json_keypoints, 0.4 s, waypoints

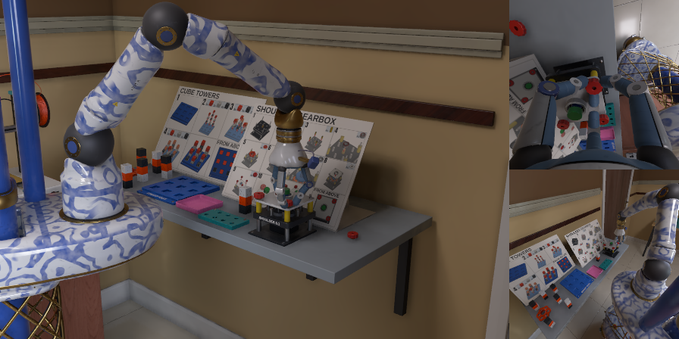R 490 -165 109, 0 -1 -100, -95 32 0, 21, tips 0 -19 146, 16 9 146, -16 9 146. Base. Camera -137 -1352 583, 40 87 -28, 91 -41 0
{"arm": {"points": [489.8, -164.1, 229.1, 509.1, -171.5, 109.1, 469.9, -158.4, 109.1], "thumb": [0.0, -18.9, 145.8], "index": [16.2, 9.2, 145.6], "middle": [-16.3, 8.8, 146.0]}, "base": [0.0, 0.0, 0.000]}

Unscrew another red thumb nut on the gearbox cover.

{"arm": {"points": [489.8, -164.1, 229.0, 508.1, -178.9, 109.1, 470.7, -151.1, 109.0], "thumb": [0.0, -22.2, 145.9], "index": [19.1, 10.7, 145.9], "middle": [-17.8, 10.0, 146.2]}}
